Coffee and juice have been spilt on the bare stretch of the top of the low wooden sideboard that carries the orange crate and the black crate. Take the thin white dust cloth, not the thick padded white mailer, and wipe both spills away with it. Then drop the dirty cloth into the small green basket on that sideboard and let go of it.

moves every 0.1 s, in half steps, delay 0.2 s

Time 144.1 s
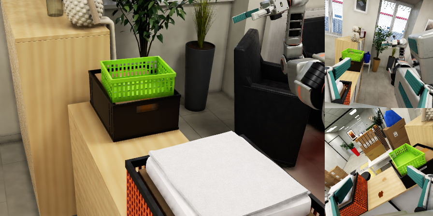C528 R580594618412529463473534590144e655655663 L626582465466507594594501534144e658653368

hold
R497502486502498498500
R491506461504496498495
R481512428508494495500
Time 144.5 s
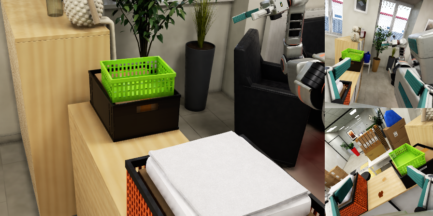C528 R580594617412529463473534590144e655654663 L626582465466507594594501534144e658653368

R474516398511490493497
R471518379513488491500e423444508
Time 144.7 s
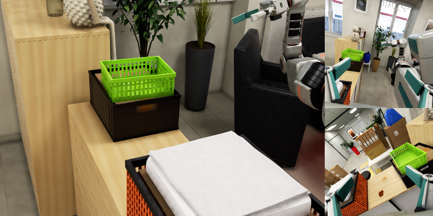C528 R579595612413531462472533590139e653652664 L626582465466507594594501534144e658653368

R472520371513486491497e406438503
R470520371513486493500e396436496
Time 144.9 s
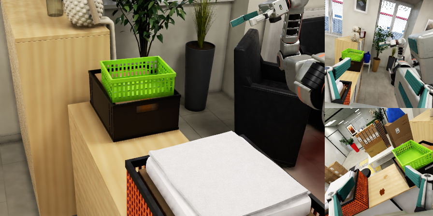C528 R576596602415535460470530591136e647647665 L626582465466507594594501534144e658653368

R470524371513486493497
R468522369513486493500
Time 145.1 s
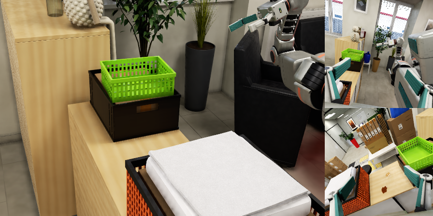C528 R574598590418539459467527591133e637641665 L626582465466507594594501534144e658653368

R468518369513486491497
R468516369513486491500
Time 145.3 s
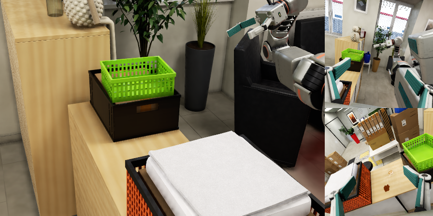C528 R571600579420543457464524590130e627635663 L626582465466507594594501534144e658653368

R468516369511486491497
R470518369511488491500e355444405
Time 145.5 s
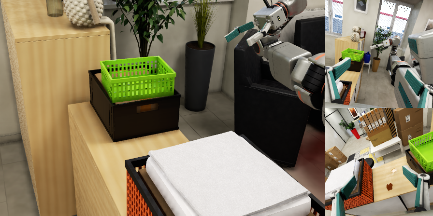C528 R568602567424547456461521590127e612628657 L626582465466507594594501534144e658653368

R472518371513488493497e369446398
R474516372513488493500e392448391
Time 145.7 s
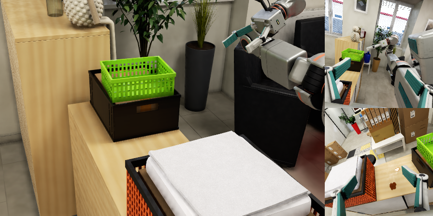C528 R565603555427551454458520589124e598623649 L626582465466507594594501534144e658653368

R474518372513486493496
R474518372513486491500
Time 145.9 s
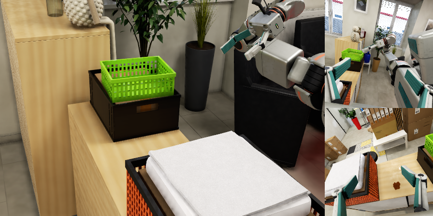C528 R563605544430554454455517588121e587618639 L626582465466507594594501534144e658653368

R472520371513486493497
R470518371513488493500
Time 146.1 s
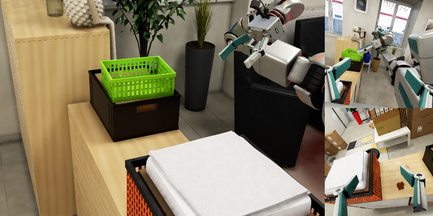C528 R560606532434558453452515587117e579614629 L626582465466507594594501534144e658653368

R468518371513488493497
R470516371513488493500
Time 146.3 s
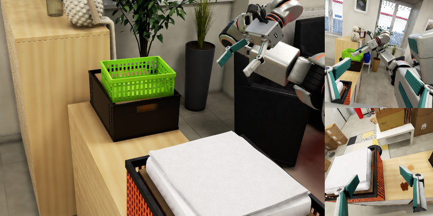C528 R558608521437562454449512585114e573611618 L626582465466507594594501534144e658653368

R472518369511486493497
R474520370511486493500
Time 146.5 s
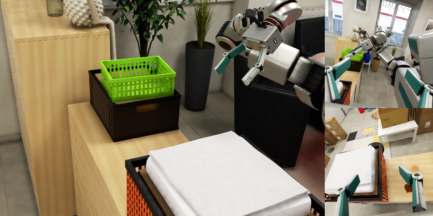C528 R555610509440566454447510584111e569608608 L626582465466507594594501534144e658653368

R474520370511486493495
R472518369511486491500
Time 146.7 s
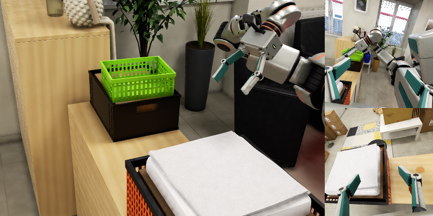C528 R552612497444569454443508582108e565607597 L626582465466507594594501534144e658653368

R470518367511486493500
R470524369513486491500
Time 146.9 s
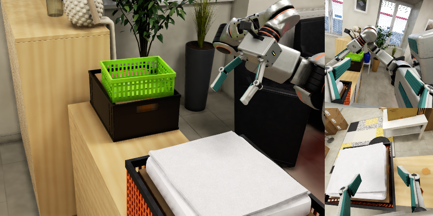C528 R550613486448573455440506580103e564605586 L626582465466507594594501534144e658653368

R472532373513486491500
R473546382515484491500
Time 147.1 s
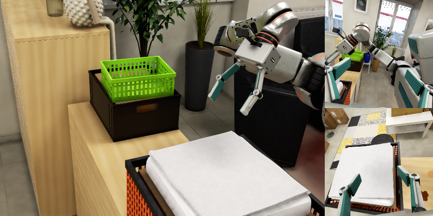C528 R548615474452576457437505578103e563604575 L626582465466507594594501534144e658653368

R474562390515482489503
R479574410515482489500
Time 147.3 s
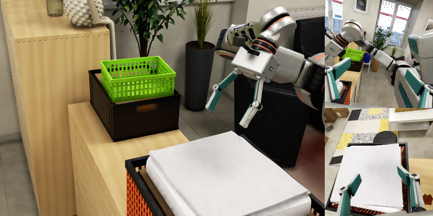C528 R545619463457580459434503575103e564604565 L626582465466507594594501534144e658653368

R485580433513484489500e501540432
R489576455511486491494
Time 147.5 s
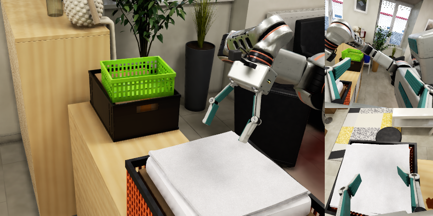C528 R543625454462584461430501571106e565606556 L626582465466507594594501534144e658653368

R492564469509488493500
R494548479506490496500
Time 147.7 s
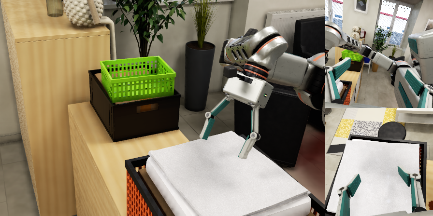C528 R543633449466587463427501568106e565609551 L626582465466507594594501534144e658653368

R495534486504494496505
R497522492502496498500
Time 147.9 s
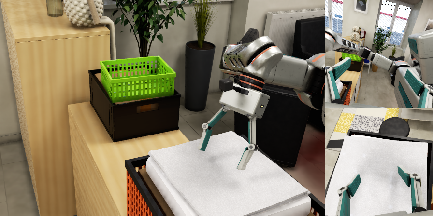C528 R542637447469588464425500566100e565611548 L626582465466507594594501534144e658653368

hold
hold
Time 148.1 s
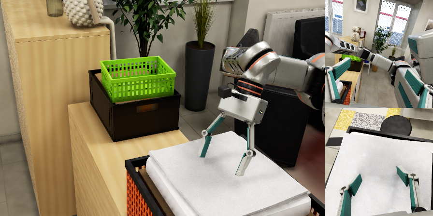C528 R542640446470589465424500565101e565613547 L626582465466507594594501534144e658653368

R500500500500500500500
hold
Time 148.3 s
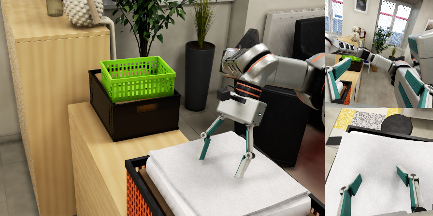C528 R542640446470589464424500564101e565613547 L626582465466507594594501534144e658653368

hold
hold
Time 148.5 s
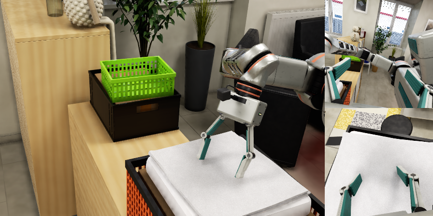C528 R542640446470589465424500565101e565613547 L626582465466507594594501534144e658653368

hold
R500500500
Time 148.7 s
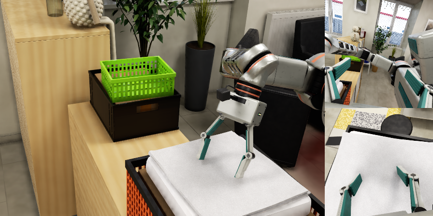C528 R541640446470589465424500565101e565613547 L626582465466507594594501534144e658653368

R500504500
R500508500
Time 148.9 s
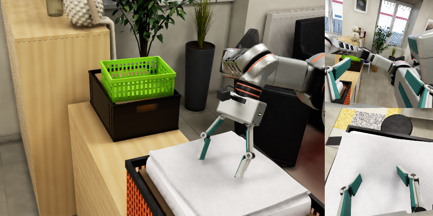C528 R541640446470589465424500565101e565613547 L626582465466507594594501534144e658653368

R500510500
R500512500
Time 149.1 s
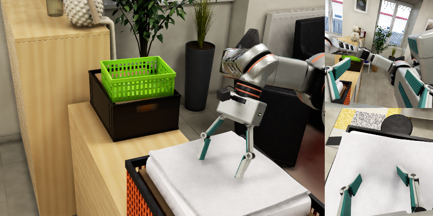C528 R542641446470589465424500565101e565613547 L626582465466507594594501534144e658653368

R500512500
R500512500500500500490
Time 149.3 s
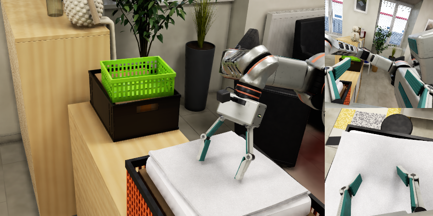C528 R542642446470589465424500565101e565614547 L626582465466507594594501534144e658653368

R500510500500502500490
R500510500500502500490
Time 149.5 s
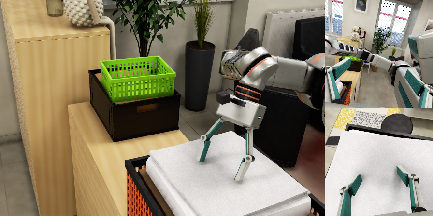C528 R542642446470589464424500565101e564614548 L626582465466507594594501534144e658653368

R498510500502504500490
R498510500502504498490
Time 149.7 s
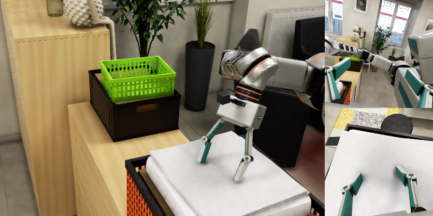C528 R542642446470588464424500565091e564614548 L626582465466507594594501534144e658653368

R498508500502504498490
R498510500502504498490
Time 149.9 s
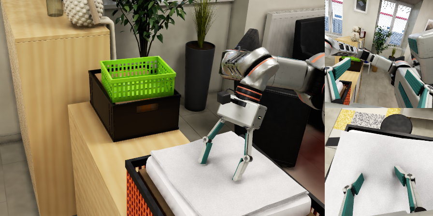C528 R542642446469588465425500566082e564614547 L626582465466507594594501534144e658653368

R498510500502504500490
R498510500502504500490
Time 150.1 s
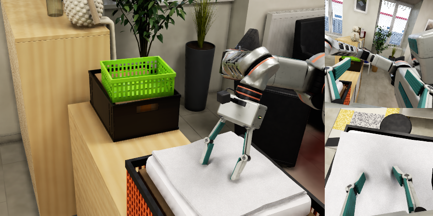C528 R542642446469589465425501567072e565614547 L626582465466507594594501534144e658654368

R498508500500504500490
R498508500500504500490
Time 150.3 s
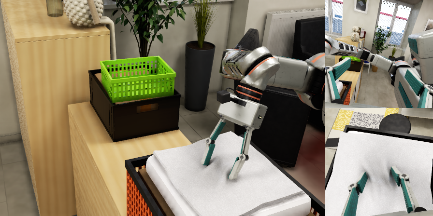C528 R542642446469589466426500567062e565613547 L626582465466507594594501534144e658654368

R498508500502502500490
R500508498502502498490
